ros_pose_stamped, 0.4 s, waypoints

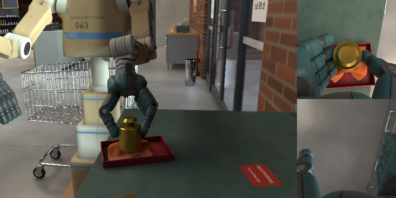R 663 -241 76, 0 0 -100, 0 100 0, 156, tips 0 -96 181, 43 93 184, 14 93 184, -14 93 184, -43 93 184. L 808 297 91, 58 15 -80, 25 -97 0, 55, tips 0 44 180, 43 -37 184, 14 -37 184, -14 -37 184, -43 -36 184. Camera 1566 424 401, -96 -9 -28, -9 100 -1
right_pose: {position: {x: 0.6626, y: -0.2415, z: 0.0764}, orientation: {x: 0.000, y: -1.000, z: 0.002, w: 0.002}}
right_gripper: {position: 0.1564}
right_thumb: {thumb_x: 0.0000, thumb_y: -0.0958, thumb_z: 0.1806}
right_index: {index_x: 0.0427, index_y: 0.0929, index_z: 0.1837}
right_middle: {middle_x: 0.0142, middle_y: 0.0929, middle_z: 0.1837}
right_ring: {ring_x: -0.0142, ring_y: 0.0929, ring_z: 0.1837}
right_little: {little_x: -0.0427, little_y: 0.0929, little_z: 0.1837}
left_pose: {position: {x: 0.8080, y: 0.2972, z: 0.0913}, orientation: {x: -0.941, y: -0.121, z: -0.314, w: 0.038}}
left_gripper: {position: 0.0545}
left_thumb: {thumb_x: 0.0000, thumb_y: 0.0438, thumb_z: 0.1799}
left_index: {index_x: 0.0427, index_y: -0.0366, index_z: 0.1837}
left_middle: {middle_x: 0.0142, middle_y: -0.0366, middle_z: 0.1837}
left_ring: {ring_x: -0.0142, ring_y: -0.0366, ring_z: 0.1837}
left_little: {little_x: -0.0427, little_y: -0.0365, little_z: 0.1837}

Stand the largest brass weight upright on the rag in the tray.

right_pose: {position: {x: 0.6623, y: -0.2416, z: 0.0769}, orientation: {x: 0.000, y: -1.000, z: 0.001, w: 0.002}}
left_pose: {position: {x: 0.7948, y: 0.2939, z: 0.0747}, orientation: {x: -0.939, y: -0.120, z: -0.320, w: 0.037}}
left_gripper: {position: 0.0396}
left_thumb: {thumb_x: 0.0000, thumb_y: 0.0171, thumb_z: 0.1727}
left_index: {index_x: 0.0427, index_y: -0.0231, index_z: 0.1807}
left_middle: {middle_x: 0.0142, middle_y: -0.0240, middle_z: 0.1807}
left_ring: {ring_x: -0.0142, ring_y: -0.0240, ring_z: 0.1807}
left_little: {little_x: -0.0427, little_y: -0.0230, little_z: 0.1807}
